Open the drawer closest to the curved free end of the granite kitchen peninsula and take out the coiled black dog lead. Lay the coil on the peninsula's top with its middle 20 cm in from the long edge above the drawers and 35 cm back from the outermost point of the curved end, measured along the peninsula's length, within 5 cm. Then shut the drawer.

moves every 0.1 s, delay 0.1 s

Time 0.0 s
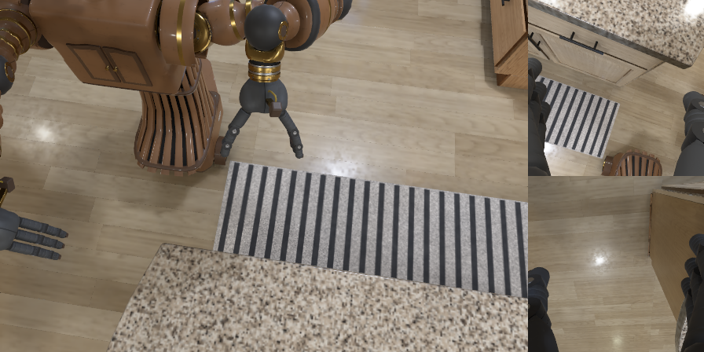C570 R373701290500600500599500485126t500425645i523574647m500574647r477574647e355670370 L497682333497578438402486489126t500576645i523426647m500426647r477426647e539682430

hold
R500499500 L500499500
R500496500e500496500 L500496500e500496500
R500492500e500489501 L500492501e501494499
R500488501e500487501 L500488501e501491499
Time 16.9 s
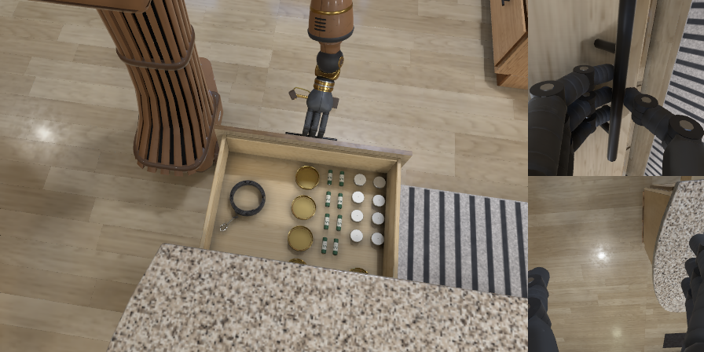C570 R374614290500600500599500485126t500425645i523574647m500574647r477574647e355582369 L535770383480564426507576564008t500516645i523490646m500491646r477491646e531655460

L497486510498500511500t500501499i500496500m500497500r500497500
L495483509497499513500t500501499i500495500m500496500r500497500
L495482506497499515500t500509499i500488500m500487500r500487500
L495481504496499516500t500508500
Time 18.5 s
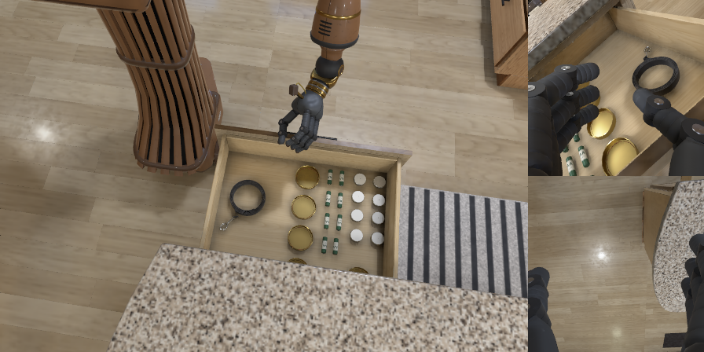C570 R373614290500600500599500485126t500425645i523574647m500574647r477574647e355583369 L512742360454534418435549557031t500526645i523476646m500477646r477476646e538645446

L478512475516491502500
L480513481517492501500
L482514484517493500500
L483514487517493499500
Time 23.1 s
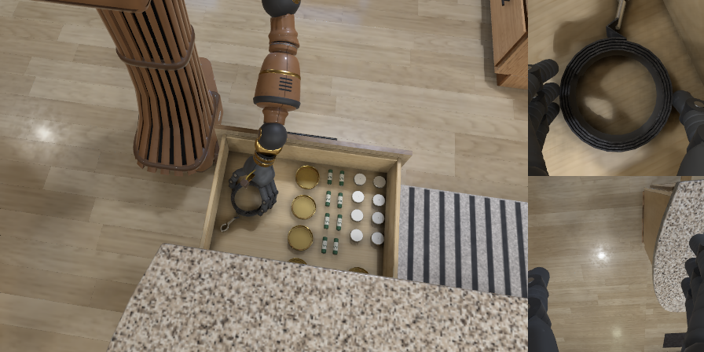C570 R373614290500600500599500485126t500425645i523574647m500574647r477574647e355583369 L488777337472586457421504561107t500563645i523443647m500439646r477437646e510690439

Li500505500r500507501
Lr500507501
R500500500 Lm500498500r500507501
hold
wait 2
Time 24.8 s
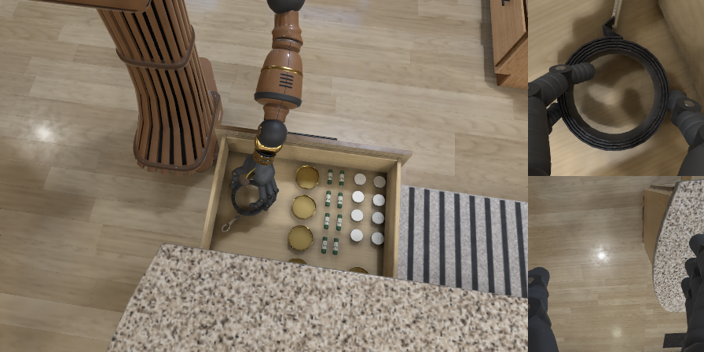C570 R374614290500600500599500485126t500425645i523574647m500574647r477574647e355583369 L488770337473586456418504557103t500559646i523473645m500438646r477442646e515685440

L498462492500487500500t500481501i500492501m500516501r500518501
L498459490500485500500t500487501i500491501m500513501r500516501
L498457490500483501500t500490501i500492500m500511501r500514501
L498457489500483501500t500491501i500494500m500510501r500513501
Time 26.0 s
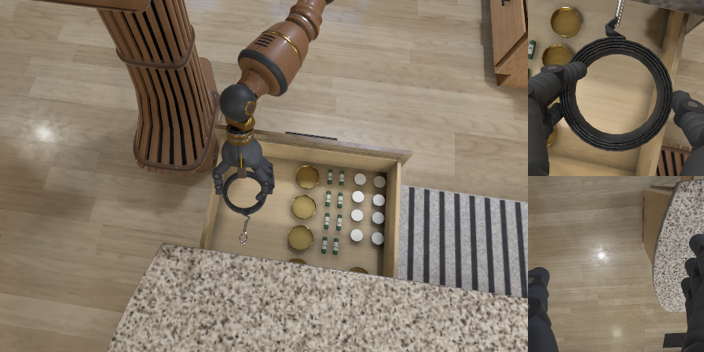C570 R373614290500600500599500485126t500425645i523574647m500574647r477574647e355582369 L487722325504586449400503498104t500562645i523466646m500440646r477443646e530667426

Lt500480502i500498500m500514501r500516501
hold
Lt500482502i500498500m500513501r500515501
L501500497t500483502i500498500m500512501r500514501
L501500487
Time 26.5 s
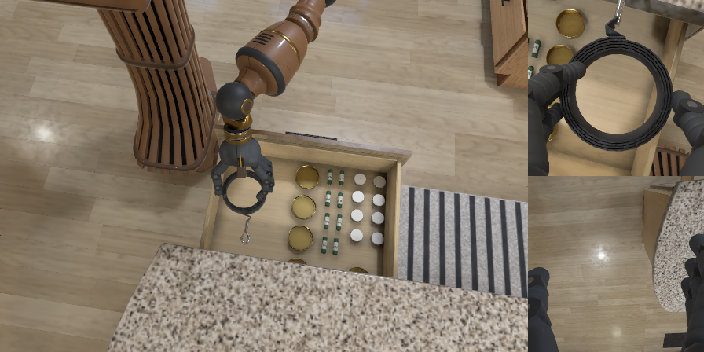C570 R373614290500600500599500485126t500425645i523574647m500574647r477574647e355582369 L487721324505586449400503496105t500562645i523464646m500440646r477443646e530667426

L502499476499500500500
L502499466
L503500459
L503499454499500499500
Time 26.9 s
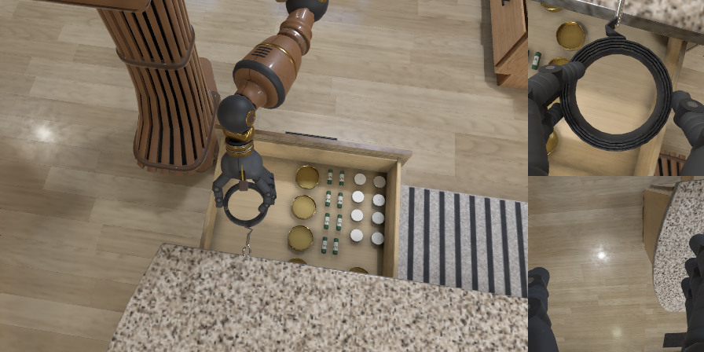C570 R373614290500600500599500485126t500425645i523574647m500574647r477574647e355582369 L488721312505586449400503496105t500562645i523464646m500440646r477443646e517682418

L504499450
L503499449
L503499449499499500500
L504498449498499499500
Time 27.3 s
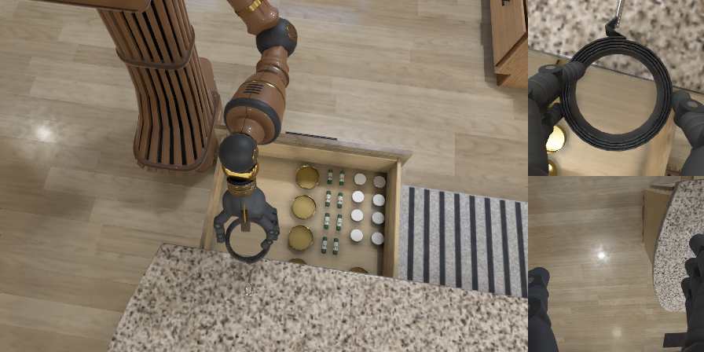C570 R373614290500600500599500485126t500425645i523574647m500574647r477574647e355582369 L489721290505586448400503496105t500562645i523464646m500440646r477443646e500691400

L505498449
L505499449
L505499449498499500500
L505499452
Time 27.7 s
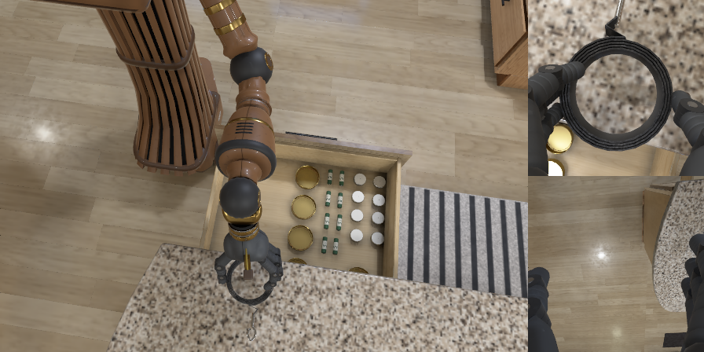C570 R373614290500600500599500485126t500425645i523574647m500574647r477574647e355582370 L491721267505585448400504496105t500562645i523463646m500440646r477443646e487686379

L505499456
L504502464
L503506472498500499500
L504509480
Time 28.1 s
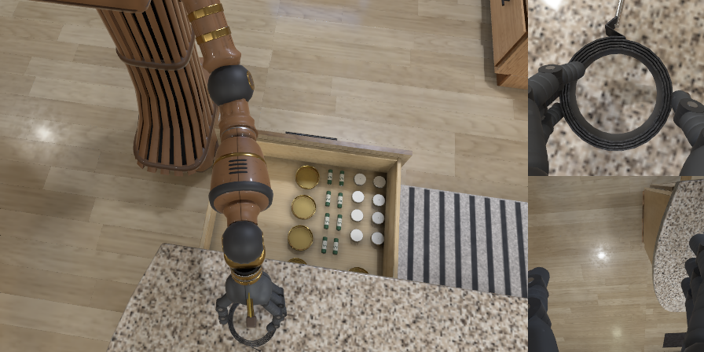C570 R373614290500600500599500485126t500425645i523574647m500574647r477574647e355582369 L492722249505584447400503495105t500562645i523463646m500440646r477443646e479675364

L504511486499499499500
L503513489
L502514491
L501514494
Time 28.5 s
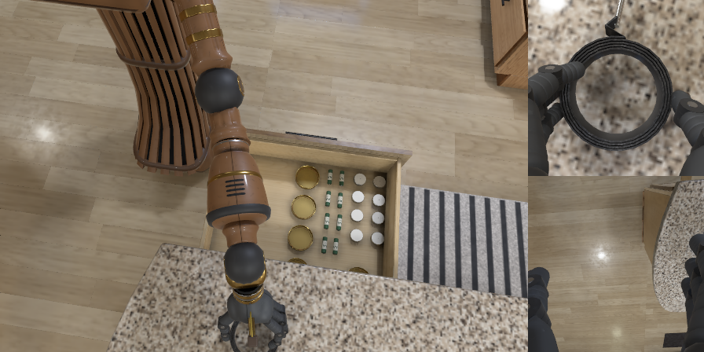C570 R373614290500600500599500485126t500425645i523574647m500574647r477574647e355582369 L493728242506584446400504495105t500562645i523463646m500440646r477443646e475668357

L501511496
L501505498
Lt500482502m500513502
Lt500481502
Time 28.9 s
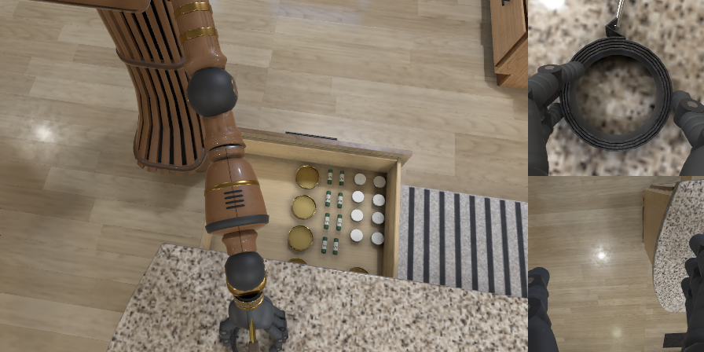C570 R373614290500600500599500485126t500425645i523574647m500574647r477574647e355583369 L493731240506584446400504495105t500562645i523463646m500440646r477443646e474663354

Lm500514501
L500501501t500486502m500510501r500510501
Lt500496501m500503500r500503500
Lt500501500i500499500m500499500r500499500
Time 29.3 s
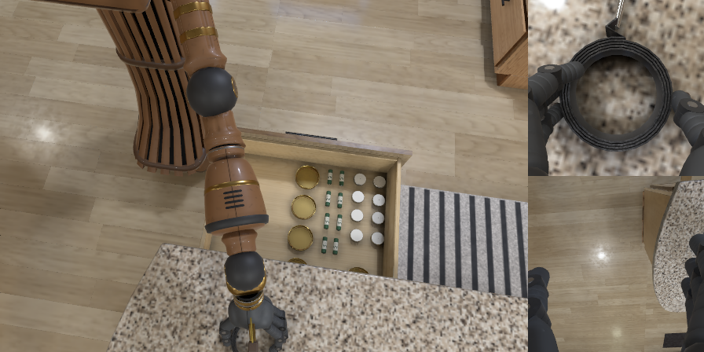C570 R373614290500600500599500485126t500425645i523574647m500574647r477574647e355583369 L493732241507584446400505495106t500562645i523463646m500439646r477443646e473664354

Lt500502500i500497500m500498500r500498500
Lt500503500i500496500m500497500r500497500
Lt500504499i500494500m500496500r500495500
Lt500509499i500478500m500493501r500488500
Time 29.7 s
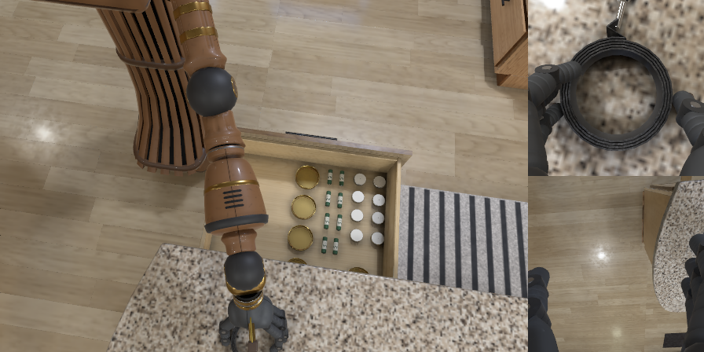C570 R373614290500600500599500485126t500425645i523574647m500574647r477574647e355583369 L493732241507584446400505495112t500566645i523459646m500436646r477441646e473664354

Lt500506500i500474501m500493501r500489501
Lt500503500m500495500r500489500
Lt500499501i500490500m500501500r500492500
Li500496499m500503500r500496500
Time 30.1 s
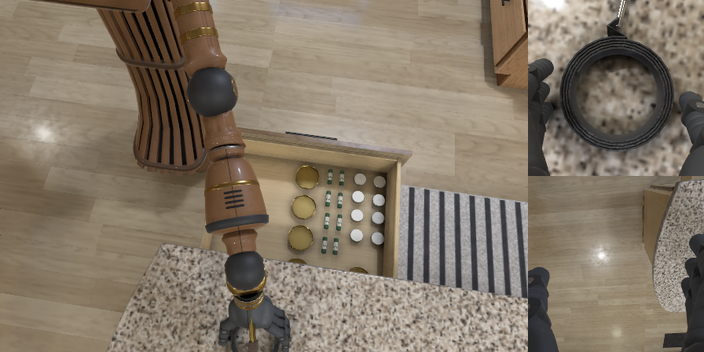C570 R373614290500600500599500485126t500425645i523574647m500574647r477574647e355583369 L493732241507584446400504495124t500571644i523433647m500429647r477426646e474664355

Lr500504501
Lr500508501
L500499500
L500498500
L500492500r500502500
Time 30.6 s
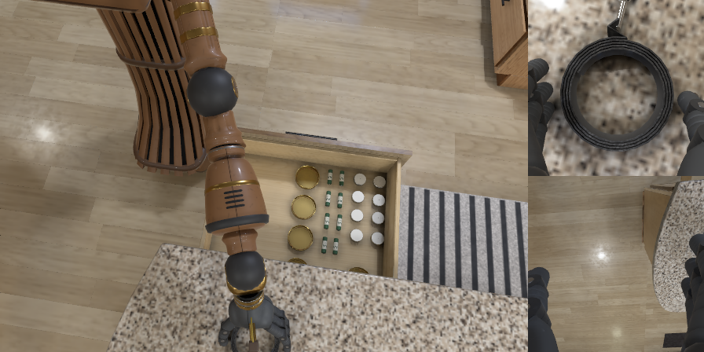C570 R373614290500600500599500485126t500425645i523574647m500574647r477574647e355582369 L493732241506584446400504495121t500570645i523432646m500432647r477431647e474664354

L500484501
L501477503
L502475506
L502476508r500499500
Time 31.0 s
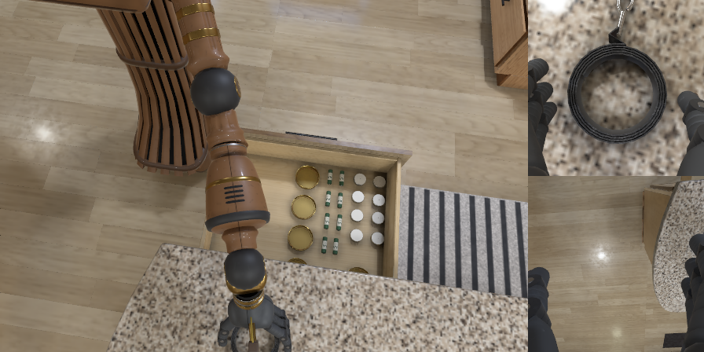C570 R373614290500600500599500485126t500425645i523574647m500574647r477574647e355582369 L494723242507584446400504495121t500570645i523432646m500432647r477433647e476669358

L502481508
L502490505
L500497502
hold
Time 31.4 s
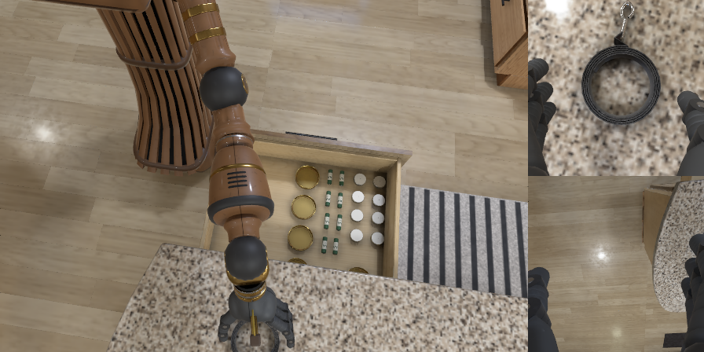C570 R373614290500600500599500485126t500425645i523574647m500574647r477574647e355582369 L495718244506584446400504495121t500570645i523432646m500432647r477432647e478671361

hold
L501500512502504498500t500495500i500506500m500504500r500505500
L503500525504508495500t500488500i500512500m500511500r500512500
L504501536505510493500i500512500m500511500r500512500
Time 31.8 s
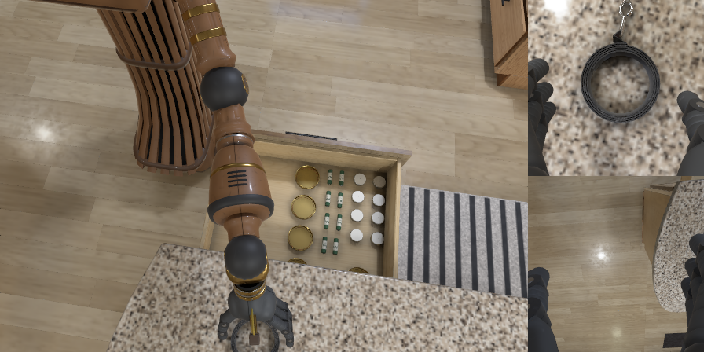C570 R373614290500600500599500485126t500425645i523574647m500574647r477574647e355583369 L495718249506585448400508501111t500565645i523438647m500437647r477437647e481675365

L504501541506512492500t500491500i500512500m500510500r500511500
L504502545507513491500t500495500i500512500m500511500r500511500
L504502546508514491500t500495500i500512500m500511500r500512500
L504503547508514491500t500494499i500512500m500511499r500511500
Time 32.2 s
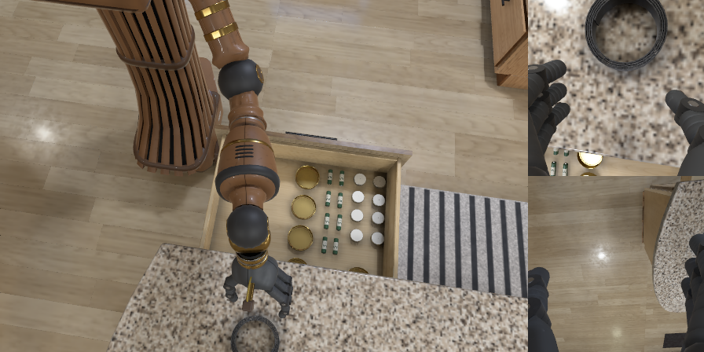C570 R373614290500600500599500485126t500425645i523574647m500574647r477574647e355582369 L496719266509588454403519518091t500557646i523451646m500449647r477450647e489685379

L504503547508514491500t500492499i500512500m500511500r500512500
L504502548509514491500t500491499i500512500m500512500r500512500
L504502548509514491500t500490500i500512500m500512500r500512500
L504504547508514490500t500490500i500512500m500512500r500512500
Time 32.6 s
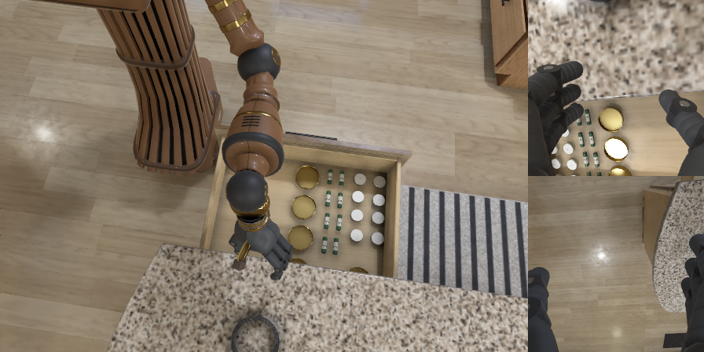C570 R373614290500600500599500485126t500425645i523574647m500574647r477574647e355583369 L498720287512592462413528540069t500549645i523465647m500462647r477464647e500688394

L504505547508514490500t500490500i500505500m500512500r500510500
L504506547508514491500t500488500i500505500m500505500r500506500
L504507547508513491500t500488500i500503500m500505500r500504500
L505508547508513491500t500488500i500503500
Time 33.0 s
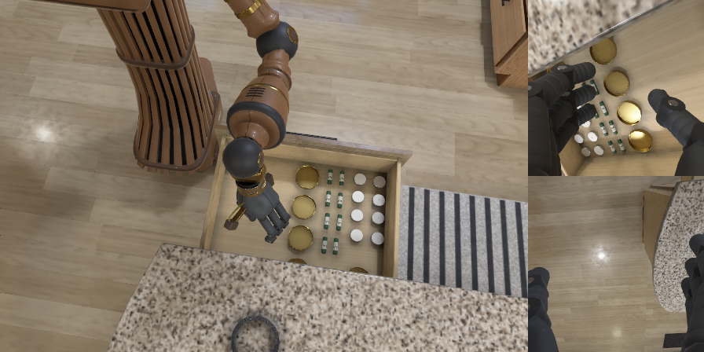C570 R373614290500600500599500485126t500425645i523574647m500574647r477574647e355583369 L499723308519593469429535561046t500537645i523474647m500474647r477475647e511686409

L504508548509514491500t500497499m500503499r500503499
L504508548509514491500t500488497i500508498m500508498r500507498
L504508547508514491500t500497500i500501500m500501500r500501500
L504509547508514491500t500489498i500504499m500504499r500504499
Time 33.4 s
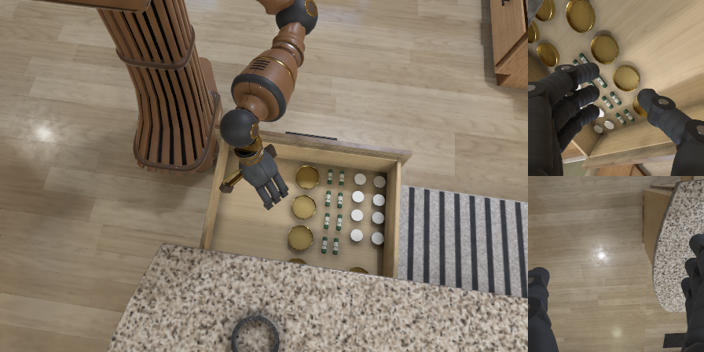C570 R373614290500600500599500485126t500425645i523574647m500574647r477574647e355583369 L501726329527593476449535578030t500527644i523479646m500479646r477479646e522677423

L504509547508513490500t500500501i500497501m500496501r500496501
L503508547508513490500m500497501
L503508547508514491500
L504508547508514491500
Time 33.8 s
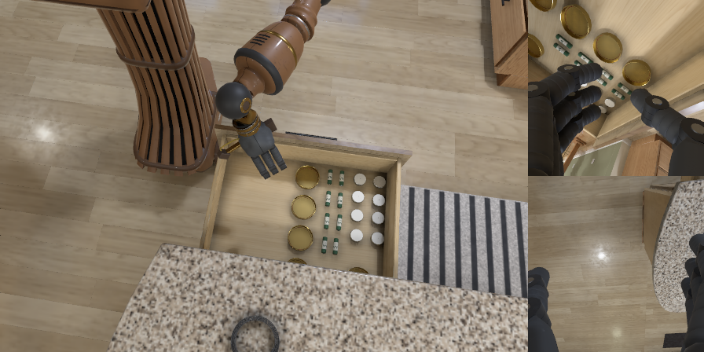C570 R373614290500600500599500485126t500425645i523574647m500574647r477574647e355583369 L503730350536591479472532591030t500524644i523477646m500477647r477477646e532664433

L504508547508513491500
L503509548508513491500
L503509548508513491500
L504508548508513490500
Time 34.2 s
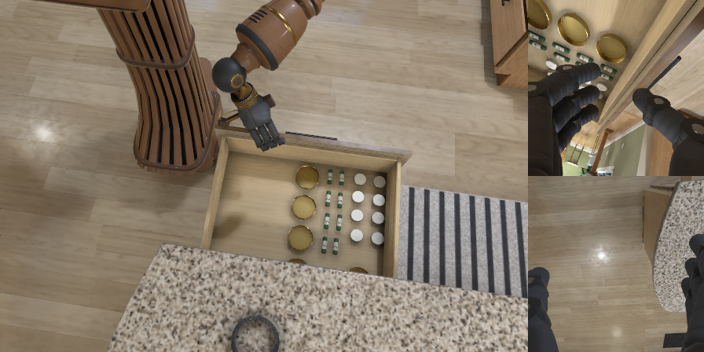C570 R373614290500600500599500485126t500425645i523574647m500574647r477574647e355583369 L504734371544588481495523597031t500525645i523477647m500477647r477476647e537653439

L504509546508513491500
L503514540507511492500
L503520534505509493500
L502527526504507495500
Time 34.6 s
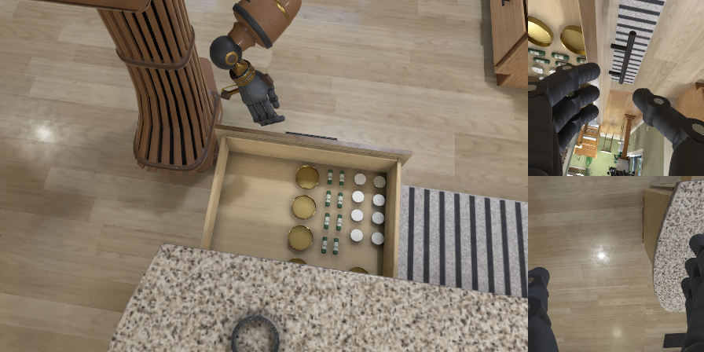C570 R373614290500600500599500485126t500425645i523574647m500574647r477574647e355583369 L506740389552584482516512598031t500525645i523477647m500477647r477476647e529659460

L501535515
L500539506500501499500
L499536500
L499527494
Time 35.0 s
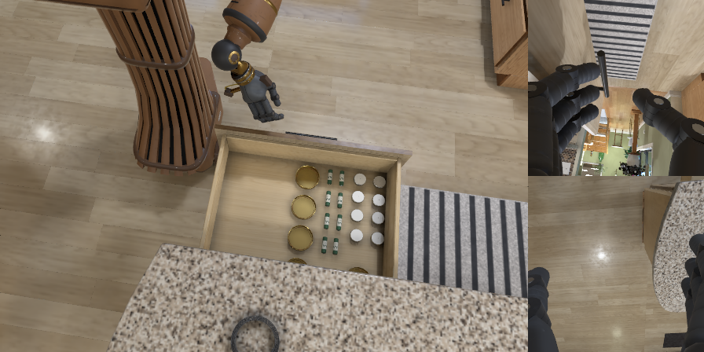C570 R373614290500600500599500485126t500425645i523574647m500574647r477574647e355583369 L507755395554582481521509597031t500525645i523477647m500477647r477476647e510674476

L498515486
L497506480
L496502477499501502500
L495502471498501503500i500498500
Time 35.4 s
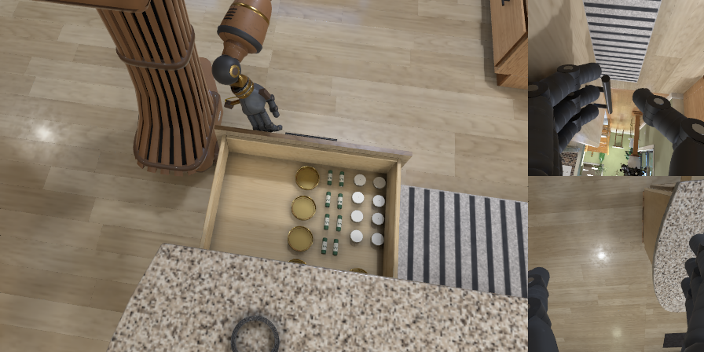C570 R373614290500600500599500485126t500425645i523574647m500574647r477574647e355583369 L506761389554582480521510597031t500525645i523478646m500477647r477476647e504681473

L495504463497502504500m500499500
L494505456496502505500i500497500
L493505452495502506500i500497500m500498500
L493506449494503506500i500497500
